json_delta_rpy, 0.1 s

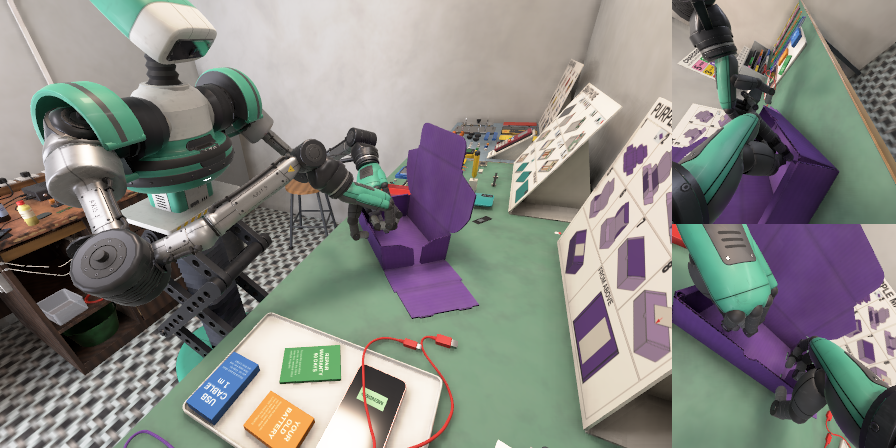R 562 -53 60, 15 -7 -99, 85 52 9, 18, tips 17 24 107, 17 70 108, 6 43 75, -9 40 66, -21 39 60. L 534 60 36, 37 -13 -92, -14 97 -19, 0, tips 7 -48 122, 18 -42 123, 6 -44 74, -10 -41 66, -22 -39 59. Base. Camera 696 -570 395, -35 80 -49, 93 36 -8

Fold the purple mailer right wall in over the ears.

{"right": {"position": {"x": 0.1, "y": 0.4, "z": -5.0}}}
